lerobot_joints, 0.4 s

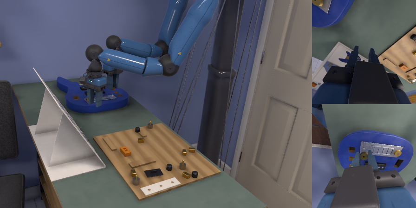R joints -28 12 95 0 -107 -100, 455 -15 111, 0 0 -100, 79 62 0, 24. L joints -3 18 85 0 -104 -130, 547 190 109, 0 0 -100, -73 68 0, 34. Torso joints 819. Base. Camera 553 1440 652, -20 -90 -40, -98 19 7
{"right_j1.pos": -28.2, "right_j2.pos": 11.8, "right_j3.pos": 95.0, "right_j4.pos": -0.1, "right_j5.pos": -107.0, "right_j6.pos": -99.8, "right_grip.pos": 25, "left_j1.pos": -3.1, "left_j2.pos": 18.5, "left_j3.pos": 85.4, "left_j4.pos": 0.3, "left_j5.pos": -103.8, "left_j6.pos": -129.6, "left_grip.pos": 36, "t1.pos": 819.0, "forward.pos": 0.0, "left.pos": 0.0, "turn_left.pos": 0.0}

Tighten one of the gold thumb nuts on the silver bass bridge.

{"right_j1.pos": -28.1, "right_j2.pos": 11.7, "right_j3.pos": 94.7, "right_j4.pos": -0.1, "right_j5.pos": -106.6, "right_j6.pos": -99.9, "right_grip.pos": 10, "left_j1.pos": -2.4, "left_j2.pos": 18.2, "left_j3.pos": 85.7, "left_j4.pos": 0.1, "left_j5.pos": -104.1, "left_j6.pos": -129.9, "left_grip.pos": 36, "t1.pos": 819.0, "forward.pos": 0.0, "left.pos": 0.2, "turn_left.pos": 0.0}
